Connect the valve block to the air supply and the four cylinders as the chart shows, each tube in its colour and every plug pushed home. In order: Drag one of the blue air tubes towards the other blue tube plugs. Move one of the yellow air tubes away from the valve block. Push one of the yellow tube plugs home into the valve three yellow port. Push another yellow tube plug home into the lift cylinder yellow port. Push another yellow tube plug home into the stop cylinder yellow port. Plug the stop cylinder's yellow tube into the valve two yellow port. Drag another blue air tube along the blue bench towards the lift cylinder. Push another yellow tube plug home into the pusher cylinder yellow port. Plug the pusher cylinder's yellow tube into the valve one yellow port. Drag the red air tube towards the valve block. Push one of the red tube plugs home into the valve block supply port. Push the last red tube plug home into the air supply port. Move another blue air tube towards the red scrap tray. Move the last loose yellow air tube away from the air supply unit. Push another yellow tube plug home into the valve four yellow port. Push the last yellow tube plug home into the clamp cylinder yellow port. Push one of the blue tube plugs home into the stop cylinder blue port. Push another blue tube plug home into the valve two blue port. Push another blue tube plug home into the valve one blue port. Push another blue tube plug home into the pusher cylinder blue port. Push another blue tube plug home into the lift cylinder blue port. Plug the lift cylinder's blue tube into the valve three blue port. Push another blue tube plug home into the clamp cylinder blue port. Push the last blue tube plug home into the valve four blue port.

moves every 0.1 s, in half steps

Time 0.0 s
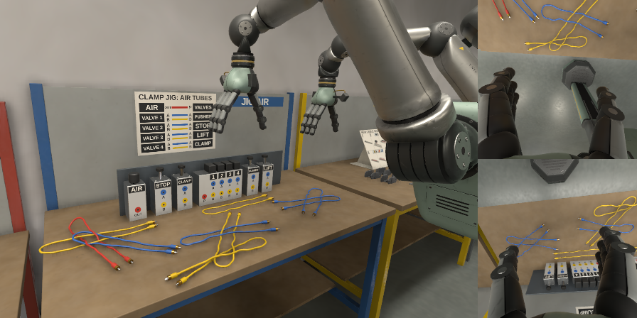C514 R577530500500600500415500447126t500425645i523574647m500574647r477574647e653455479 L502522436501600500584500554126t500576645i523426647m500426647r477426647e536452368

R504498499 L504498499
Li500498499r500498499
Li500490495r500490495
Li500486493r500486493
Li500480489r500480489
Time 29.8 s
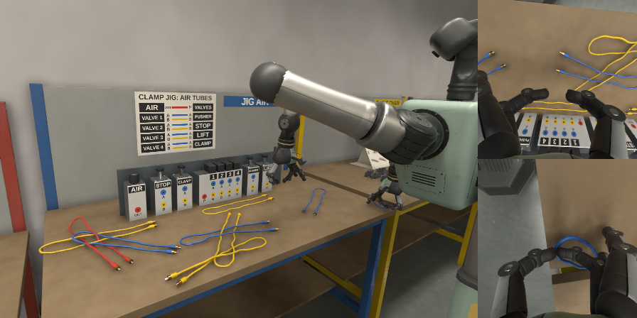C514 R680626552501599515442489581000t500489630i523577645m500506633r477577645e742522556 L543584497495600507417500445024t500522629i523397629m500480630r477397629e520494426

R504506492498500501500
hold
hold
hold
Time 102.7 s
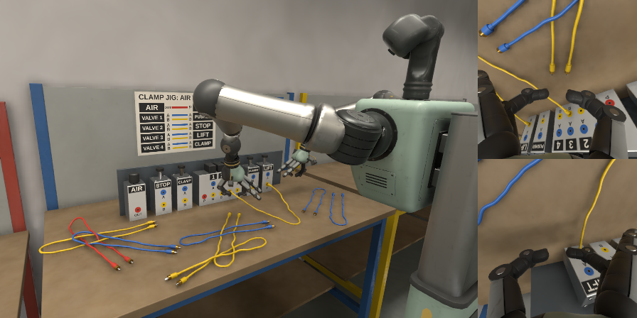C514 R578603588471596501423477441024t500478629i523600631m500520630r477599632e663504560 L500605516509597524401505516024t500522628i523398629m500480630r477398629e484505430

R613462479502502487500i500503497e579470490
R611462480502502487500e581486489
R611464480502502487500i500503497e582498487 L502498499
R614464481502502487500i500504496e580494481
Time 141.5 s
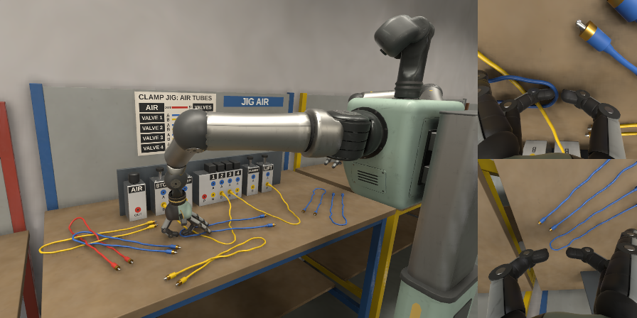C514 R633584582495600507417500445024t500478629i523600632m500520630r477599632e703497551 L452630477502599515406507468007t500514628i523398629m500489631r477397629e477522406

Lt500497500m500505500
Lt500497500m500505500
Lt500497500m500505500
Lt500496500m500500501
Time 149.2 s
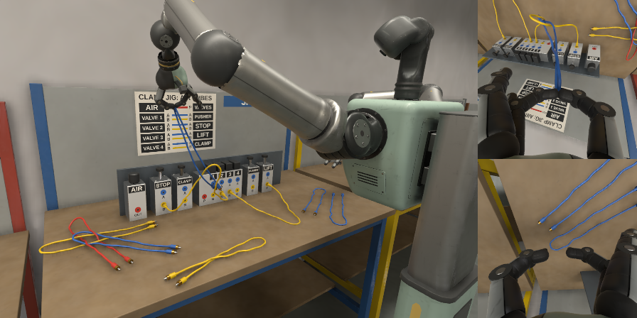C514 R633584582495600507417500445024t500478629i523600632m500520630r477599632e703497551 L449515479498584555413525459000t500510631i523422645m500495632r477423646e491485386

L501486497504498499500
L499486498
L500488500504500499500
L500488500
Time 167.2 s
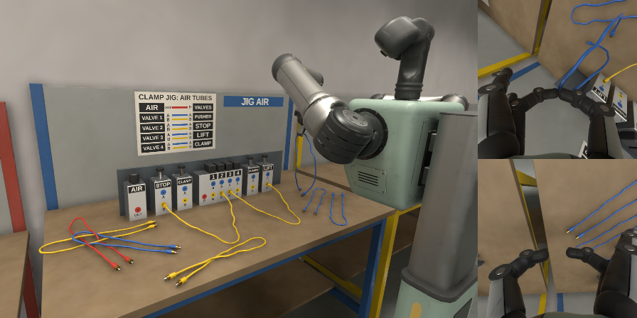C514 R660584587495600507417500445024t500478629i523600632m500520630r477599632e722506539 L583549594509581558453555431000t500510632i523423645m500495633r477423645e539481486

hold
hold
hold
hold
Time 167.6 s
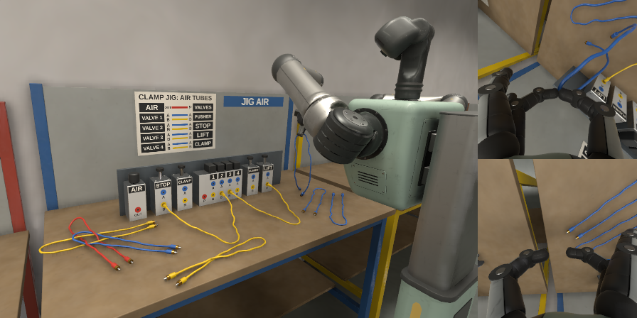C514 R660584587495600507417500445024t500478629i523600632m500520630r477599632e722506539 L583550594509581558453554431000t500510632i523423645m500495633r477423645e539481486

hold
L491506478498498501500e494494495
L483518459497496503500e481490487
L474528439495496504500e467492481
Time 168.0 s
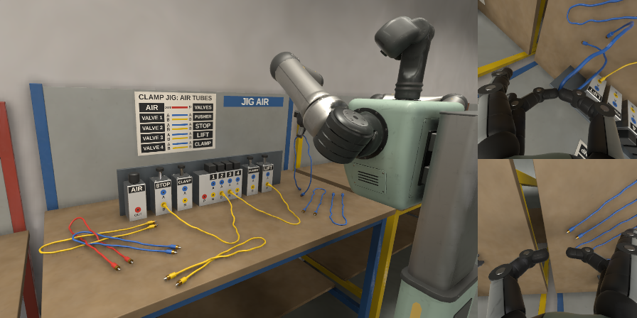C514 R660584587495600507417500445024t500478629i523600632m500520630r477599632e722506540 L581552590507582557453553429000t500510632i523423645m500495633r477423645e537480485

L467536422493496504500e457494478
L464540413491494505500e455494477
L464544413491494505500t500485489m500520485e459498477
L468550418489494506500
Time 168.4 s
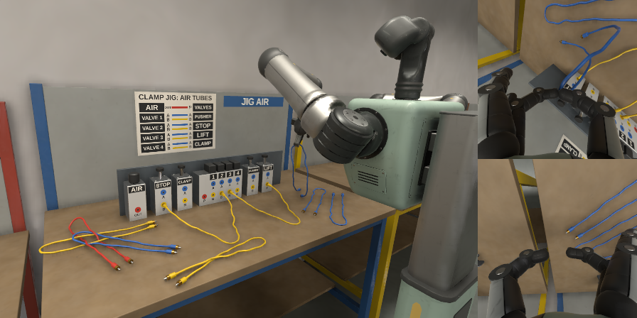C514 R660584587495600507417500445024t500478629i523600632m500520630r477599632e722506540 L574561572502585553454548425000t500510632i523423645m500495633r477423645e526478479

L469554422489494506500t500486490m500519486
L470560424489496504500m500518487
L468566424487496504500e472514492
R499498496 L469568428487496504500e478516496
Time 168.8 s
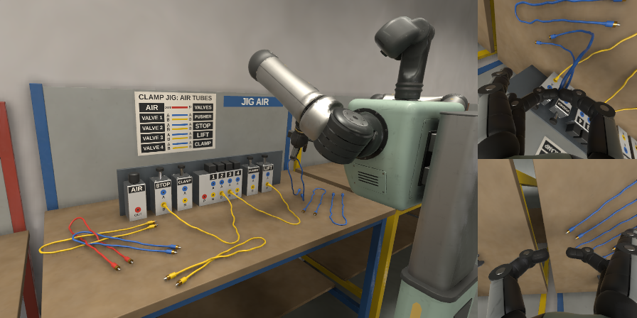C514 R660584587495600507417500445024t500478629i523600632m500520630r477599632e722506539 L567574556497589545455539420000t500510632i523423645m500495633r477423645e519480475

L471568429486498502500e479522498
L473572429486498502500
L472570431486496502500
L473574435486496502500
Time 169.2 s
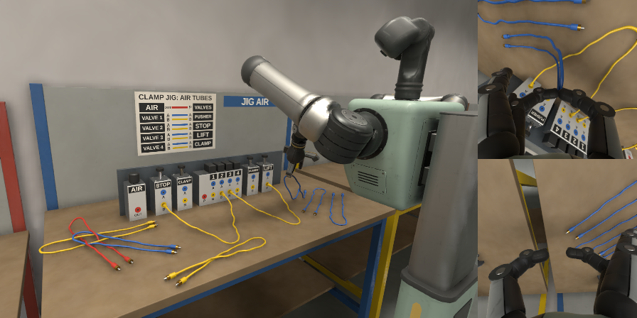C514 R660584587495600507417500445024t500478629i523600632m500520630r477599632e722506539 L561590541494593536457530415000t500510632i523423645m500495633r477423645e513486475

L474574439486496502500e483534507
L474580439485496500500e486538509
L478580442485496500500e484544509
L478580442485498500500e484550509
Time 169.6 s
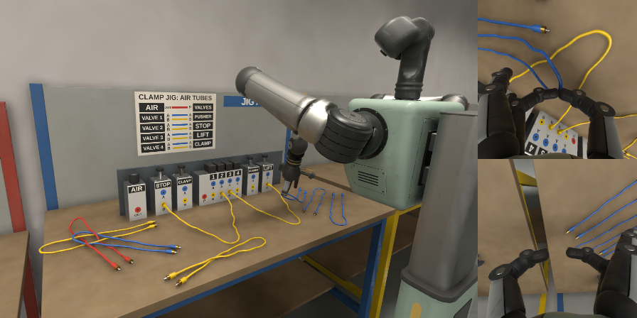C514 R660584587495600507417500445024t500478629i523600632m500520630r477599632e722506539 L555607528493596525459520411000t500510632i523423645m500495633r477423645e509495476

L479576448487498500500e485548507
L482570457489498499500e490544507
L486558469492498501500
L492544482
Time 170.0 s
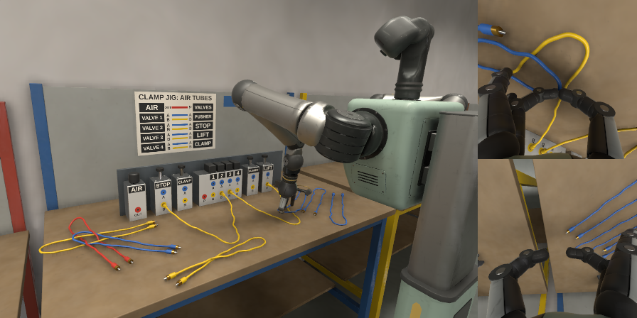C514 R660584587495600507417500445024t500478629i523600632m500520630r477599632e722506539 L551623519492598517460513409000t500510632i523423645m500495633r477423645e507504478

L499532490498500501500
L499514496
hold
L499498496
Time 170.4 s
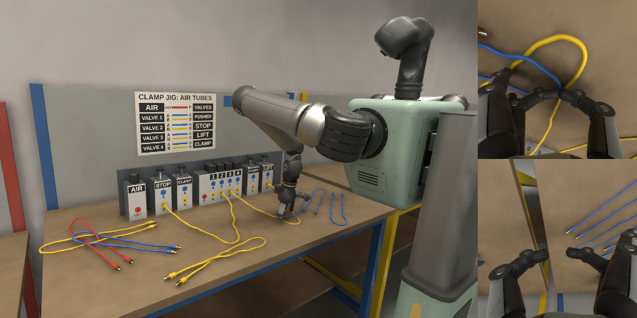C514 R660584587495600507417500445024t500478629i523600632m500520630r477599632e722506539 L551627518492598516460512409000t500510632i523423645m500495633r477423645e507507479

hold
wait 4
L497498499
hold
hold
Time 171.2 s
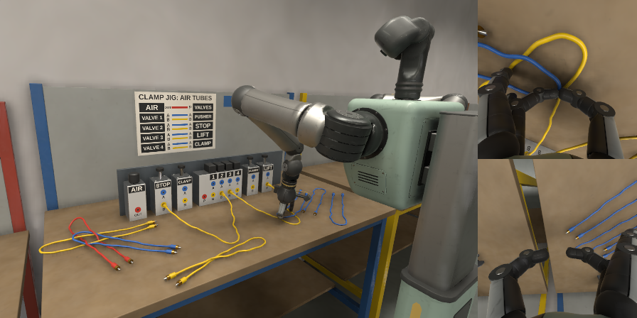C514 R660584587495600507417500445024t500478629i523600632m500520630r477599632e722506539 L551627518492598516460512409000t500510632i523423645m500495633r477423645e507507479

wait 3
Lt500489491i500497499m500515489r500497499
Lt500501496i500488494m500500495r500488494
Lt500514497i500482490m500483498r500482490
Lt500519497i500483489m500477498r500480487
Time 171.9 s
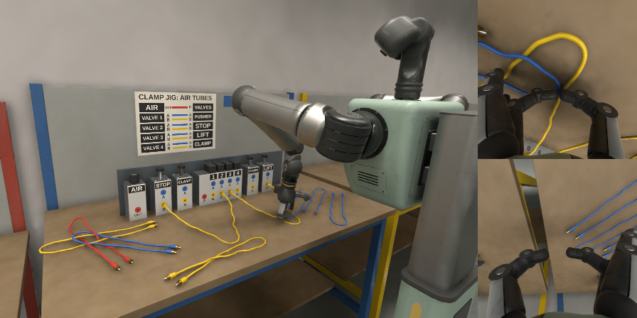C514 R660584587495600507417500445024t500478629i523600632m500520630r477599632e722506539 L551627518492598516460512409008t500515629i523410639m500489630r477409639e507507479

Lt500519499i500487491m500477500r500484488
Lt500512500i500491492m500487500r500493494
Li500493494m500495500r500496496
Lt500502500r500498498
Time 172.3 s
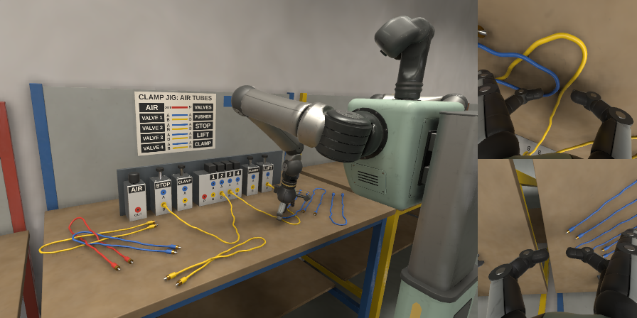C514 R660584587495600507417500445024t500478629i523600632m500520630r477599632e722506539 L551627518492598516460512409040t500529629i523401632m500472630r477399630e507507479

Li500496496
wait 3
L501500497
L503500501
L503498503
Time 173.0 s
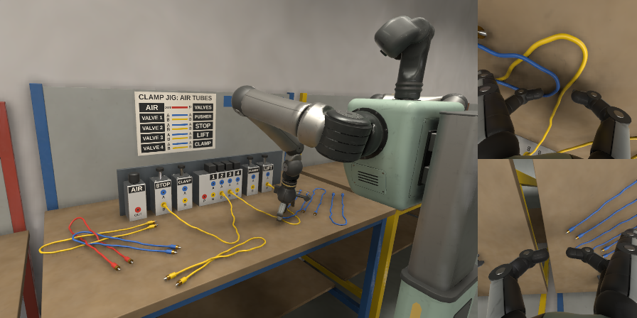C514 R660584587495600507417500445024t500478629i523600632m500520630r477599632e722506539 L551627518492598516460512409040t500530629i523400632m500472630r477397629e507508479

L501498504
L501492502
L502480499
L499462498
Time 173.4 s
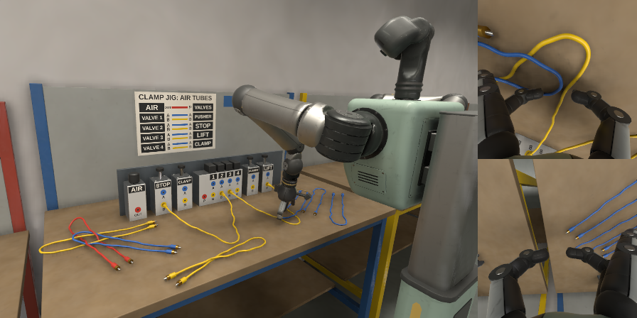C514 R660584587495600507417500445024t500478629i523600632m500520630r477599632e722506539 L552625519492598516460512409040t500530629i523400632m500472630r477397629e507506479

L499446498e503458489
L499438496
L501442497
L501454497
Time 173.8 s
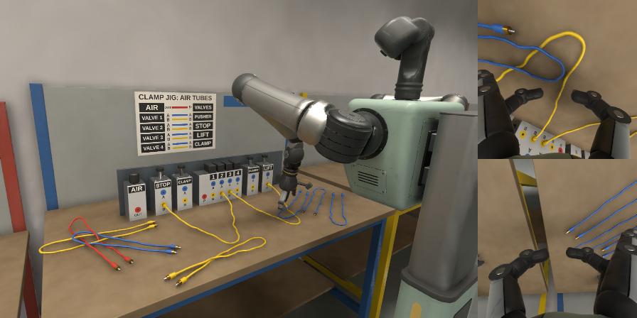C514 R660584587495600507417500445024t500478629i523600632m500520630r477599632e722506539 L552613519492598517460512409040t500530629i523400632m500472630r477397629e507497475

L499466498
L499478496
hold
L499496498
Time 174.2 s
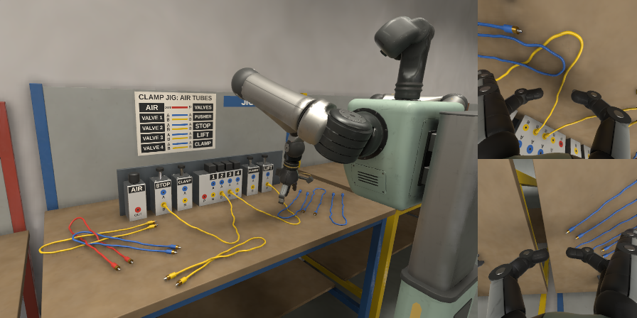C514 R660584587495600507417500445024t500478629i523600632m500520630r477599632e722506539 L552608519492598516460512409040t500530629i523400632m500472630r477397629e507494474

hold
hold
B501496500
B501485500
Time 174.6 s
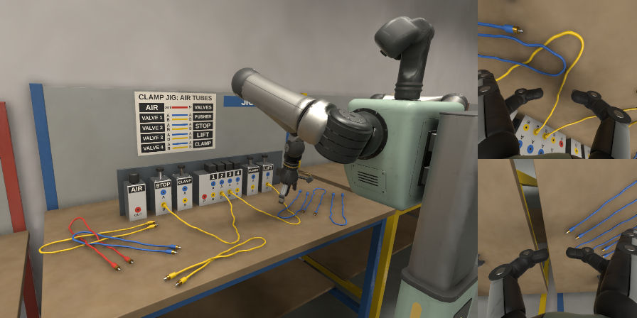C514 R660584587495600507417500445024t500478629i523600632m500520630r477599632e723506540 L552608519492598516460512409040t500530629i523400632m500472630r477397629e507494474

B502471500
B503460501
B504457501
B504461500
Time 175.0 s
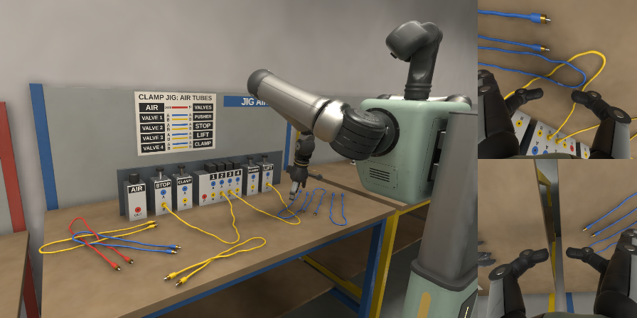C514 R674584598495600507417499445024t500478629i523600632m500520630r477599632e734506549 L566608531492598516460512409040t500530629i523400632m500472630r477397629e519494483

B502472500
hold
hold
hold
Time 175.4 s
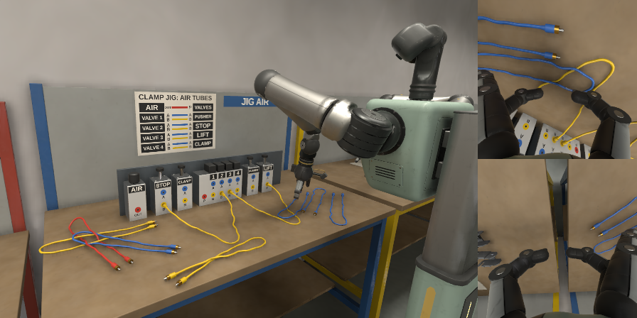C514 R677583600495600507417500445024t500478629i523600632m500520630r477599632e740506554 L569608533492598516461512409040t500530629i523400632m500472630r477397629e524494487

hold
hold
hold
hold
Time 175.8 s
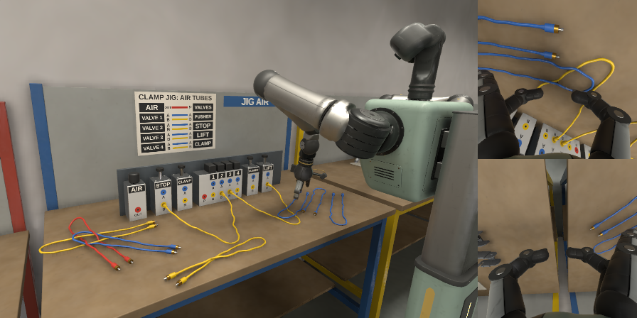C514 R678584601495600507417499445024t500478629i523600632m500520630r477599632e740506554 L570608534492598516461512409040t500530629i523400632m500472630r477397629e525494488

hold
hold
hold
L483498485t500498500i500497497m500501500
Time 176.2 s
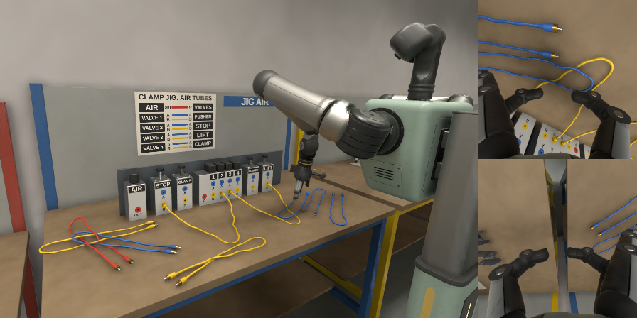C514 R677584601495600507417500445024t500478629i523600632m500520630r477599632e740506554 L569608533492598516461512409040t500530629i523400632m500472630r477397629e525494487

L463498470t500494500m500505500
L439498452
L417498438498500501500m500505500e443494426
L406498429m500505500e430512405
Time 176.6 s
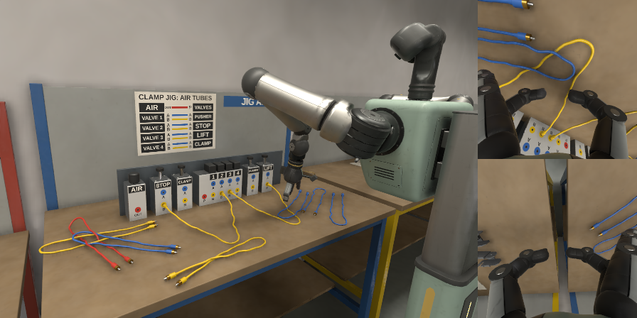C514 R677584601495600507417500445024t500478629i523600632m500520630r477599632e740506554 L554608522492598515460511409030t500525629i523401632m500477630r477397629e515493475

L406498427t500498500e425532389
L403500426t500498500e429546376
L405498425499500503500t500501499m500502499e443548371
L403498424t500495497i500499499m500510496r500504503e458550367
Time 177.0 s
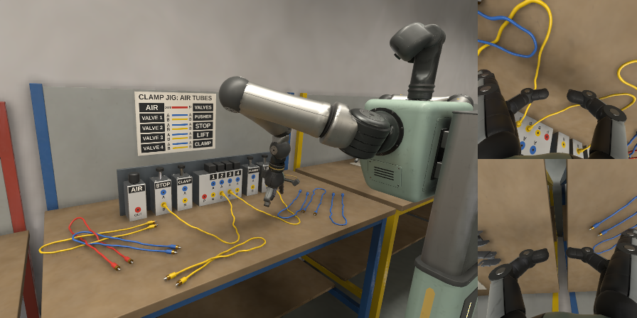C514 R677584601495600507417500445024t500478629i523600632m500520630r477599632e740506554 L533608506492598515460511409026t500524629i523401632m500480630r477397629e499502448

L406498427t500498500i500496497m500500501r500499500
L407498425498498501500t500497499i500497498m500505499r500501501
L409498424499496503500t500500501i500496496m500495502r500498498
L408500420497494503500m500497501
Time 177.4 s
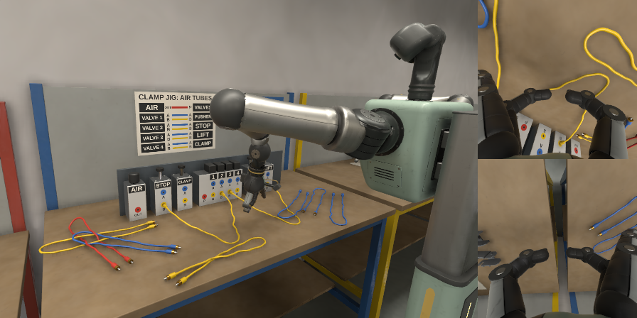C514 R677584601495600507417500445024t500478629i523600632m500520630r477599632e740506554 L513608490491599514462510408020t500521628i523400631m500483630r477398630e496510418

L411500417497494503500i500498498e516534392
L416500413499494503500i500498498e526544395
L418500413499492504500
L421502410499490504500
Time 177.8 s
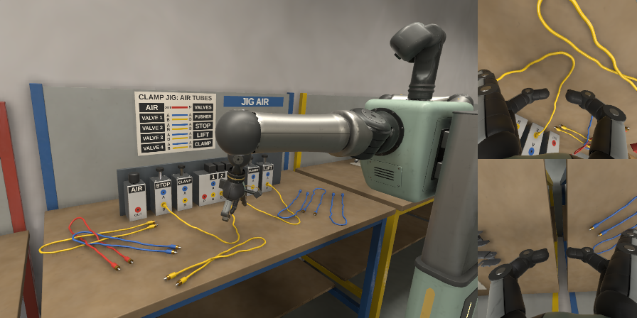C514 R677584600495600507417500445024t500478629i523600632m500520630r477599632e740506554 L497608474489599513466509407023t500521629i523401633m500480630r477398629e501520394

L422502407497488505500
L427502408497484505500i500497498
L428502403497480505500e540520439
L429502401498472507500i500496496e538500446
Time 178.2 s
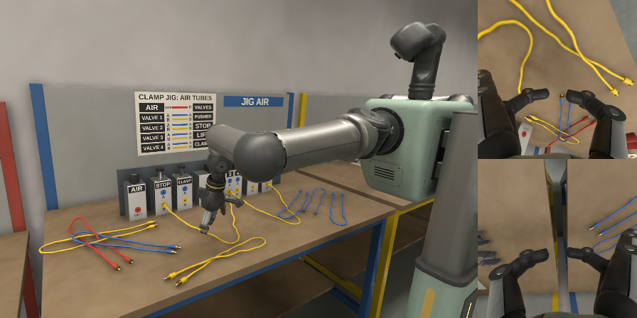C514 R677584601495600507417500445024t500478629i523600632m500520630r477599632e740506554 L478609451484598510479507402023t500522629i523400631m500480630r477398629e511529377

L431502402498464507500e530484457
L438500409498454507500e522478470
L446498414498444507500e515478481
Re500496500 L456500426498440507500e508476491
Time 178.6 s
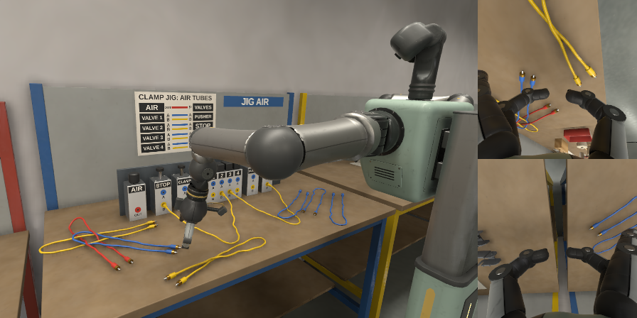C514 R677584600495600507417500445024t500478629i523600632m500520630r477599632e740506554 L464609431478598502516506401023t500522629i523398629m500480630r477398629e517525369

L469502441498442507500e501480502
L477504453498448507500e497484505
L482506464497460505500
L488514476499474503500
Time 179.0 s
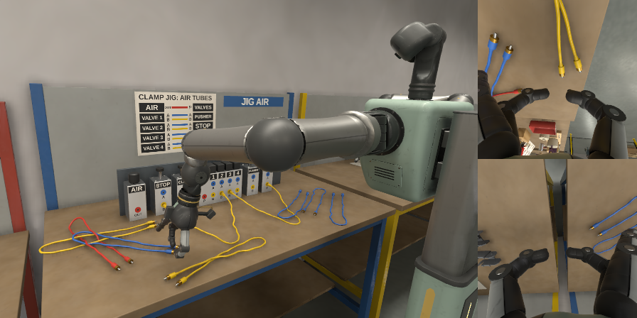C514 R677584600495600507417500445024t500478629i523600632m500520630r477599632e740505554 L459611421475597492548505413023t500522629i523398629m500480630r477398629e517521369

L496520487499486503500
L499514492
L501502497500500500500
hold
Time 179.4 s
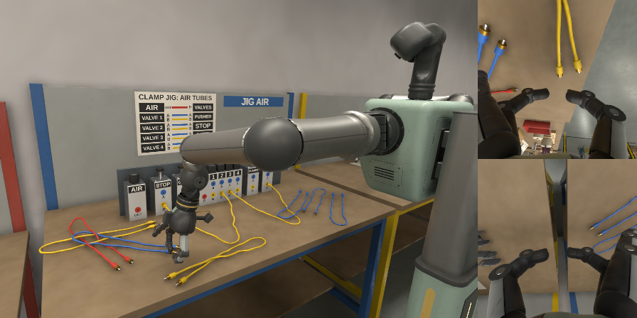C514 R677584600495600507417500445024t500478629i523600632m500520630r477599632e740506554 L458613420475596491552505415023t500522629i523398629m500480630r477398629e516522370

hold
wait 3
L505500503
hold
hold
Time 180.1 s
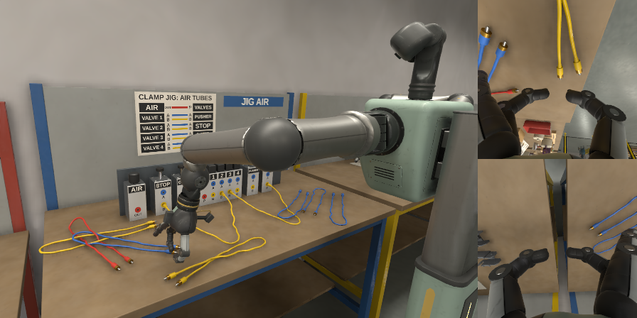C514 R677584600495600507417500445024t500478629i523600632m500520630r477599632e740506554 L459613421475596491552505414023t500522629i523398629m500480630r477398629e516522370

hold
L497510497500502500500
L491522492500506500500
L487532492500510500500
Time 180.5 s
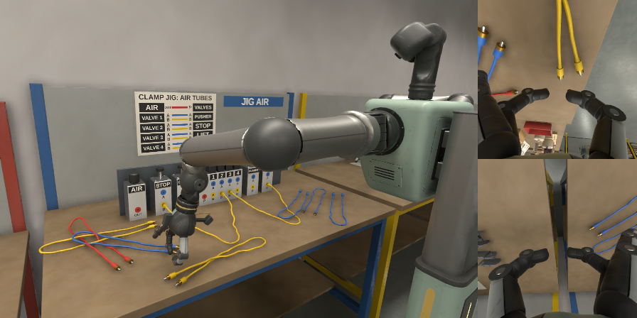C514 R677584600495600507417500445024t500478629i523600632m500520630r477599632e740506554 L458616420475596491550505413023t500522629i523398629m500480630r477398629e516522370

L485540492500512500500
L487540493501510502500
L492536494501506502500
L498532494
